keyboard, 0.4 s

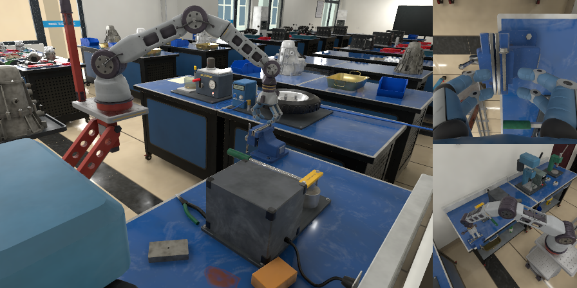R 243 475 1317, 0 100 1, 76 0 -65, 40, tips 18 -28 131, 18 28 131, -18 28 131, -18 -27 131. Camera 1456, 1 41 91, 100 -2 0

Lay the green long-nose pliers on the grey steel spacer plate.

> a59 r19 s79 i1 q13 j2 thumb 0 0 -1
